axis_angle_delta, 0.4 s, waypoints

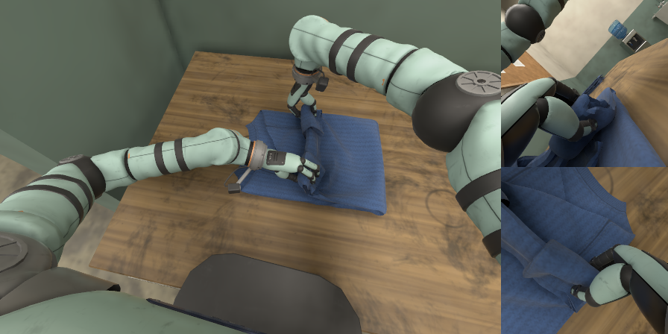R 583 -25 48, 3 -64 -77, -4 77 -64, 4, tips 14 33 103, 18 49 105, 4 50 104. L 386 -36 47, 3 -64 -77, -4 77 -64, 9, tips 13 -32 103, 18 -53 105, 4 -55 105. Base. Head 14 52. Camera 151 19 512, 46 15 -88, 24 -97 -4

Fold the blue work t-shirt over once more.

right position: -0.1 -0.1 0.0; rotation: 0.32 -0.59 0.74 0.1; gripper: 0.0; thumb: 0.1 1.4 -0.5; index: -0.1 -1.0 -0.3; middle: 0.0 -0.4 -0.2
left position: 0.0 0.0 0.0; gripper: 0.0; thumb: 0.1 -1.1 -0.4; index: -0.1 1.2 -0.4; middle: 0.0 0.4 -0.2
base: 0.0 0.0 0.0
head: -0.1 0.0
